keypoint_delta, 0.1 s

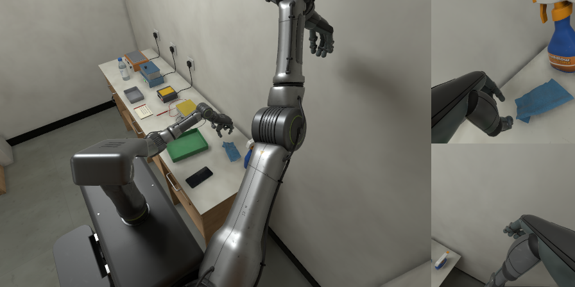R 259 411 732, 0 100 0, 83 0 56, 114, tips 18 -13 147, 25 124 148, 5 125 149, -15 125 145, -33 123 122. L 25 1101 1066, 1 100 1, -91 1 -40, 23, tips 18 -27 148, 18 -84 149, 7 -52 89, -12 -48 79, -25 -46 71. Camera 2038, -2 74 67, 100 3 0

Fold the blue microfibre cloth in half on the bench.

R500500500t500500500 L491518477521503508523495501t500499500i500500500m500500500r500500500l500500500
